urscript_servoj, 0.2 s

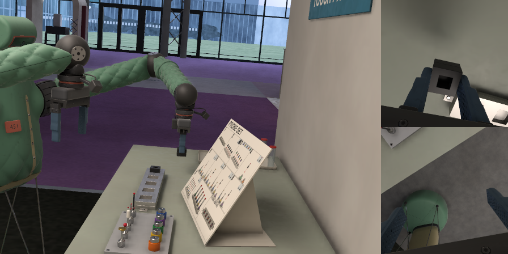R joints 116 69 -90 120 -70 105 -127, 599 -374 1095, 0 0 -100, 0 -100 0, 110. L joints 121 56 -118 117 104 -81 79, 677 281 937, 0 1 -100, 39 -92 0, 35. Torso joints 513. Base. Camera 1300 -1466 1375, -32 93 -19, 94 34 8
servoj([2.0176, 1.2062, -1.5768, 2.0876, -1.2270, 1.8394, -2.2141]) # right
rq_move(0) # right
servoj([2.1107, 0.9751, -2.0560, 2.0476, 1.8107, -1.4156, 1.3788]) # left
rq_move(174) # left
set_torso([0.513])
set_base([0.000, 0.000, 0.0000])

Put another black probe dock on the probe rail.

servoj([2.0169, 1.2069, -1.5772, 2.0884, -1.2276, 1.8382, -2.2142]) # right
servoj([2.0963, 0.8914, -2.0346, 2.0703, 1.8262, -1.3862, 1.4507]) # left
rq_move(196) # left
set_base([0.000, 0.000, -0.0002])
